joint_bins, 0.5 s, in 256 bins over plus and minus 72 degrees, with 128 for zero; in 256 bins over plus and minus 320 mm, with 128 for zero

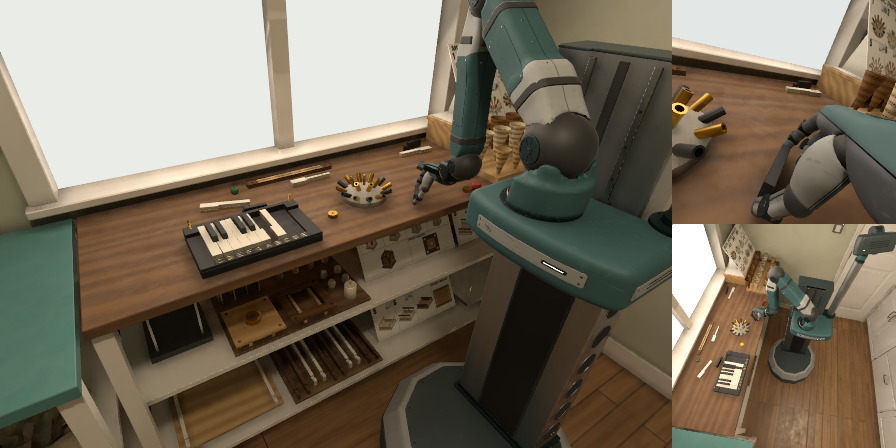R joints 107 45 141 -59 33, -42 -426 26, 22 -41 -89, -68 -71 16, 45, tips 15 5 124, 15 87 125, 7 43 69. Torso joints 648. Base. Camera 697 349 574, -43 -73 -54, -86 51 0

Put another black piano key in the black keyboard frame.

122 99 136 149 128 79 128 128 128 128 128 128 128 128 126 128 128 128 128
